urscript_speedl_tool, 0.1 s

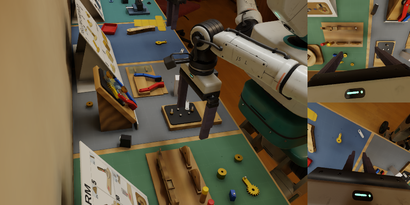R 107 538 1231, 0 100 -1, 50 -1 -86, 30. L 134 533 583, 0 100 0, -37 0 93, 128. Base. Camera 700, 3 64 77, 100 -5 0

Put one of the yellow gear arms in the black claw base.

speedl(in_tool([0.072, -0.209, 0.054, 0.00, -0.01, 0.38]), a=5) # right
rq_move(196) # right
speedl(in_tool([0.000, 0.000, 0.000, 0.00, 0.00, 0.00]), a=5) # left
rq_move(0) # left
set_base([0.000, 0.000, 0.00])
